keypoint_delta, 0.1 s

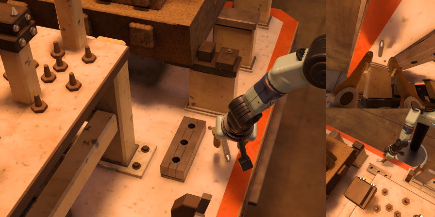R 135 868 823, -3 88 47, -100 -7 6, 40. Camera 934, -2 68 74, 100 3 0

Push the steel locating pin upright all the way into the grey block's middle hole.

R501505491505489519496497504
